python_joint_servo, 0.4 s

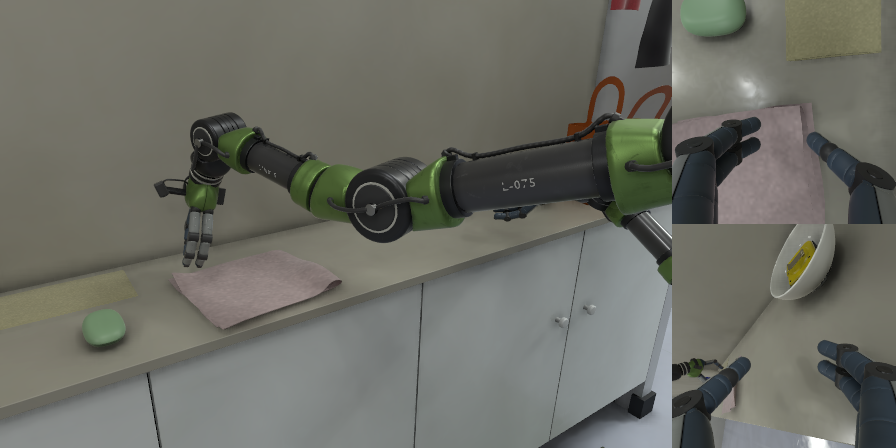R joints 8 6 114 85 -61 90, 638 -112 85, 74 52 -42, 0 -63 -77, 70, tips 0 -44 145, 12 43 147, -12 43 147. L joints 22 64 41 4 -70 143, 774 545 59, -10 31 -95, 98 -12 -14, 48, tips 0 33 145, 12 -32 147, -12 -32 146. Torso joints 461. Camera -109 766 436, 80 -49 -35, -53 -85 -1
right.servo_j([0.133, 0.104, 1.988, 1.484, -1.064, 1.572])
right.gripper.move(0.070)
right.move_thumb(0.000, -0.044, 0.145)
right.move_index(0.012, 0.043, 0.147)
right.move_middle(-0.012, 0.043, 0.147)
left.servo_j([0.389, 1.125, 0.709, 0.070, -1.216, 2.504])
left.gripper.move(0.048)
left.move_thumb(0.000, 0.033, 0.145)
left.move_index(0.012, -0.032, 0.147)
left.move_middle(-0.012, -0.032, 0.146)
torso.move(0.461)

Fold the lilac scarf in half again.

left.servo_j([0.370, 1.135, 0.595, 0.016, -1.110, 2.615])
